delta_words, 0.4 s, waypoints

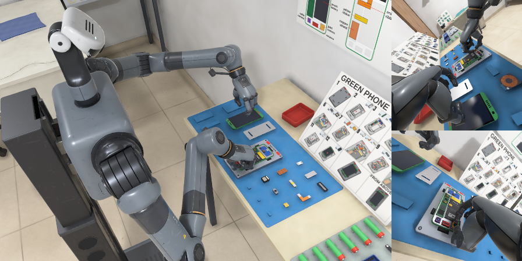R 64 959 805, 0 100 2, 97 -1 25, 0, tips 17 34 107, 25 57 109, 6 44 65, -13 41 58. L 93 895 1041, 0 100 0, -51 0 86, 22, tips 17 -19 108, 26 -73 110, 6 -44 75, -13 -40 67. Base. Camera 981, -7 69 72, 99 11 0

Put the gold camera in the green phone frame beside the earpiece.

R down 3 near 1 close 1t501503499i500496498m500500500r500500500 L right 0 open 1t500501500i500500500m500500500r500500500 B500500500
